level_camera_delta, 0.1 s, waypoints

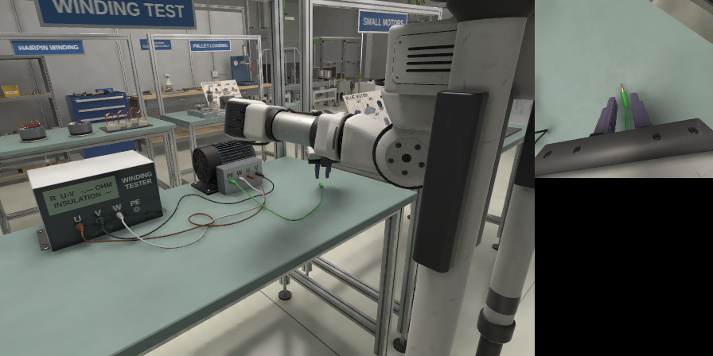R 178 390 1084, 0 91 42, 100 0 0, 25. Base. Camera 442, -2 34 94, 100 5 0

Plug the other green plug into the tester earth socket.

R499512502 B500500500
